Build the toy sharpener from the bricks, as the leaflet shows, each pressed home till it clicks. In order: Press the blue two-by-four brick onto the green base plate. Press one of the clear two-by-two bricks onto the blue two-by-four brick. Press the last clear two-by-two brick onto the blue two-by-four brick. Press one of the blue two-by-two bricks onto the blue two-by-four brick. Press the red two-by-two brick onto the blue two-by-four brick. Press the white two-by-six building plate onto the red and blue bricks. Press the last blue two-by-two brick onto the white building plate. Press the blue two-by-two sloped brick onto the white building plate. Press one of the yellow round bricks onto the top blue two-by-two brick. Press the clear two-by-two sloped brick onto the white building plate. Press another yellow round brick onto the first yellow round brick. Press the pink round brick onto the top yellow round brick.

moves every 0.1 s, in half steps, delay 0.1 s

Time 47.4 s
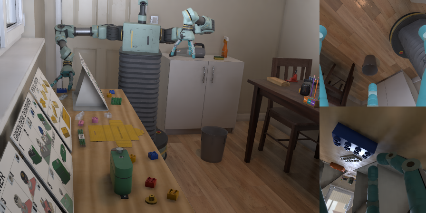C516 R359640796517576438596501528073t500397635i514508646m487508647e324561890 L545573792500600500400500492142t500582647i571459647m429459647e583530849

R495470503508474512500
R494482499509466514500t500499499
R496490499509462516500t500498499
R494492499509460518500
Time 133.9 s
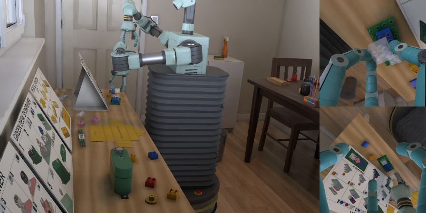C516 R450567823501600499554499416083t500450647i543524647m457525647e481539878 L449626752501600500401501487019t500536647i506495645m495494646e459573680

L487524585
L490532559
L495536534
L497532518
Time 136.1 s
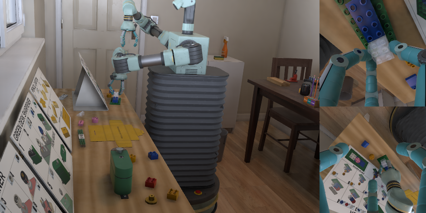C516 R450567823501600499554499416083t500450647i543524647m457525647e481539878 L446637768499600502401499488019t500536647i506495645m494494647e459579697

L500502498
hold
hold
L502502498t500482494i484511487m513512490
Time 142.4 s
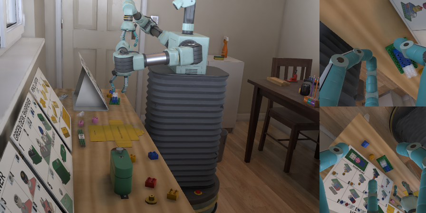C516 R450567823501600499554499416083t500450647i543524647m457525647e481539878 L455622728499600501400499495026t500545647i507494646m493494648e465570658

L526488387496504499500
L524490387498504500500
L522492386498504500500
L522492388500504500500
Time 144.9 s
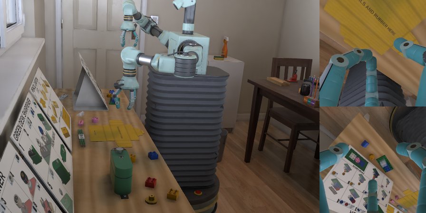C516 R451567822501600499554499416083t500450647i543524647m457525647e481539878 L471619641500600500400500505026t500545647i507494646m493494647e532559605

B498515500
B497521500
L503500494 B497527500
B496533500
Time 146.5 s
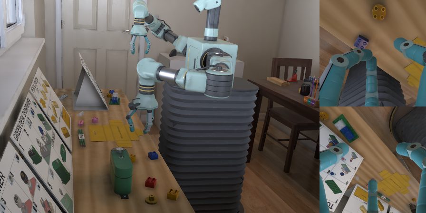C516 R474567746501600499554499416083t500450647i543524647m457525647e503539805 L496619565500600500400500505026t500545647i507494646m493494647e555559532

B490574501
B490574501
B491573500
B491571500
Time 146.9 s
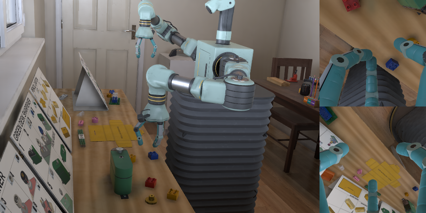C516 R484567714501600499554499416083t500450647i543524647m457525647e513539774 L506619533500600500400500504026t500545647i507494646m493494647e565559502

B491570501
B492568501
B492565500
B492562500
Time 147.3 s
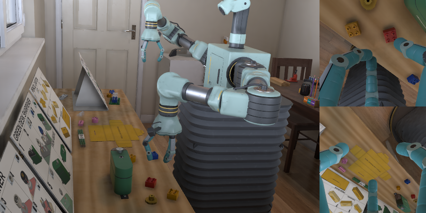C516 R493567685501600500554499416083t500450647i543524647m457525647e522539745 L515619505500600500400500504026t500545647i507494646m493494647e574559473

B493558501
B493554501
B494550501
B494545500
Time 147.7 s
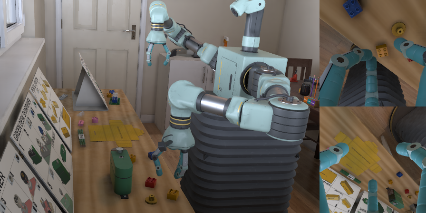C516 R500567662501600500555499416083t500450647i543524647m457525647e529539720 L523619481500600500400500504026t500545647i507494646m493494647e583559448

B495540500
B496534500
B497528500
B497523500
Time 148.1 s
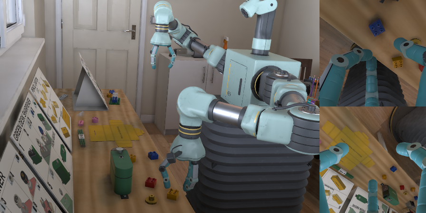C516 R505567646501600500555499416083t500450647i543524647m457525647e535539703 L528619465500600500400500504026t500545647i507494646m493494647e588559431

B498517500
B498511500
hold
hold
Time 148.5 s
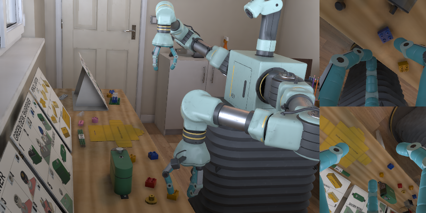C516 R507567639501600500555499416083t500450647i543524647m457525647e537539696 L530619459500600500400500504026t500545647i507494646m493494647e590559424

hold
hold
hold
hold
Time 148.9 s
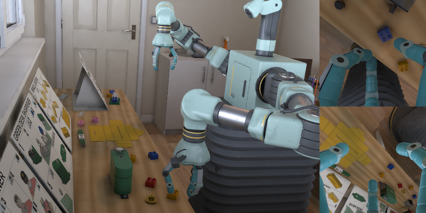C516 R507567640501600499555499416083t500450647i543524647m457525647e537539696 L530619459500600500400500504026t500545647i507494646m493494647e591559424

hold
hold
hold
L499506506
L498516510
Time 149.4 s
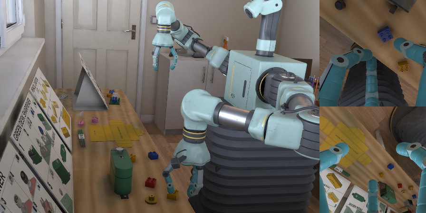C516 R507567640501600499555499416083t500450647i543524647m457525647e537539696 L530619459500600500400500504026t500545647i507494646m493494647e591559424

L495530515
L493542517
L492554521
L491562523500498500500
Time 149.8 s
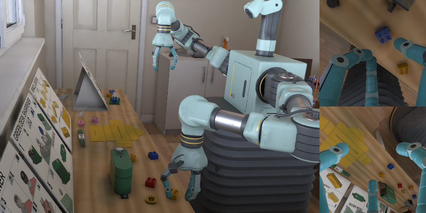C516 R507567640501600499555499416083t500450647i543524647m457525647e537539696 L529624461500600500400500504026t500545647i507494646m493494647e588561424

L494562521
L495556517
L498544510
L501532506
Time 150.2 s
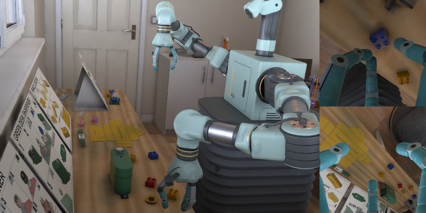C516 R507567640501600499555499416083t500450647i543524647m457525647e537539696 L527635465501600500400501503026t500545647i507494646m493494647e585565425

L502518502
L502508500
hold
hold
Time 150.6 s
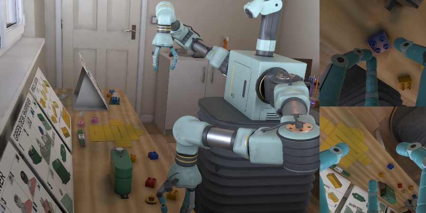C516 R507567640501600499555499416083t500450647i543524647m457525647e537539696 L527638465501600500400501503026t500545647i507494646m493494647e584567426

hold
L502500500
L502502500
L503508496
L503512494
L503516493
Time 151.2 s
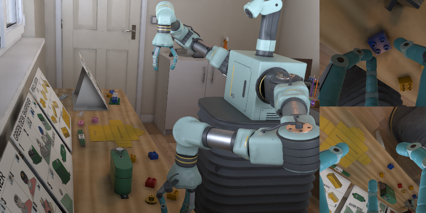C516 R507567640501600499555499416083t500450647i543524647m457525647e537539696 L527639465501600500400501503026t500545647i507494646m493494648e584567426

L503518493
L503518496
L502514500
L502510502
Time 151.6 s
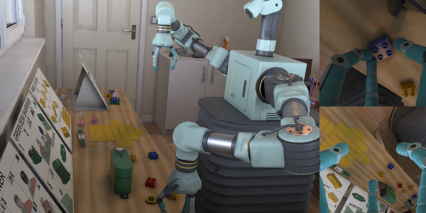C516 R507567640501600499555499416083t500450647i543524647m457525647e537539696 L527642464501600500400501503026t500545647i507494646m493494648e584569426

L500508500
hold
hold
L502498500
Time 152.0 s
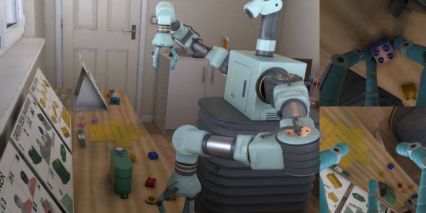C516 R507567640501600499555499416083t500450647i543524647m457525647e537539696 L527644464501600500400501503026t500545647i507494646m493494648e584569426

hold
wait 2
Lt500489500
hold
hold
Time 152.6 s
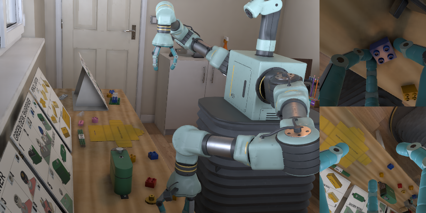C516 R507567640501600499555499416083t500450647i543524647m457525647e537539696 L527644464501600500400501503024t500542647i507494646m493494648e584569426

Lt500492499
Lt500489498
Lt500487497
Lt500486497m501502499
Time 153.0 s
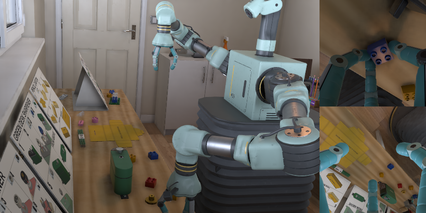C516 R507567640501600499555499416083t500450647i543524647m457525647e537539696 L527644464501600500400501503022t500535647i507492646m493491648e584569426

Lt500486496i499503499
hold
Lt500489495
hold
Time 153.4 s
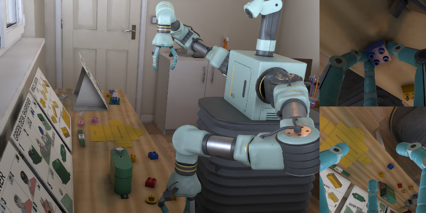C516 R507567640501600499555499416083t500450647i543524647m457525647e537539696 L527644464501600500400501503023t500532647i507489647m493489648e584569426

hold
hold
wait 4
L502500502
hold
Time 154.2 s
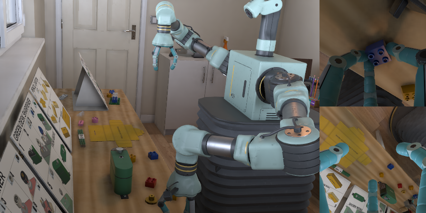C516 R507567640501600499555499416083t500450647i543524647m457525647e537539696 L527644464501600500400501503023t500531645i507489647m493488648e584569426

hold
Lt500503501i503506500m503510498
Lt500498500i497509497m506511495
Lt500491498i491511493m511514491
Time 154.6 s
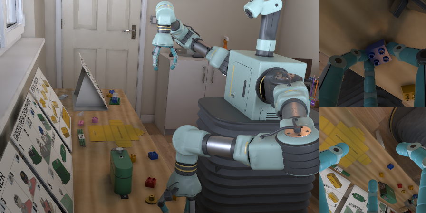C516 R507567640501600499555499416083t500450647i543524647m457525647e537539696 L527644464501600500400501503023t500535646i508491647m494491648e584569426

Lt500482495i485510491m514512490
L500496500i486509492
L500492500t500483495i487508492
L502488500t500484495
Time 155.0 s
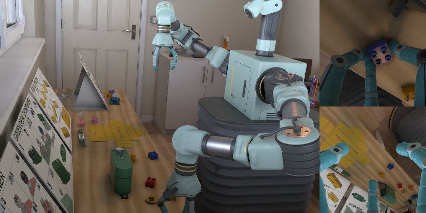C516 R507567640501600499555499416083t500450647i543524647m457525647e537539696 L527644464501600500400501503020t500535647i506493646m495492647e584570426

L502486500
L502488500
hold
hold
